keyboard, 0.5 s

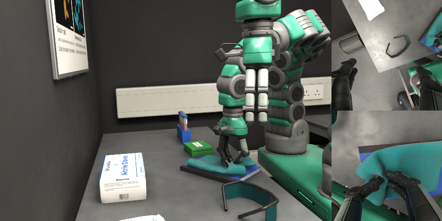R 191 325 915, -2 100 3, -69 -3 72, 0, tips 0 -13 145, 12 4 146, -12 5 146. L 183 113 625, 0 100 0, 30 0 95, 126, tips 0 75 145, 12 -74 147, -12 -74 147. Camera 365, -1 16 99, 100 5 0

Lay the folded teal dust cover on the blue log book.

R> r3 x1
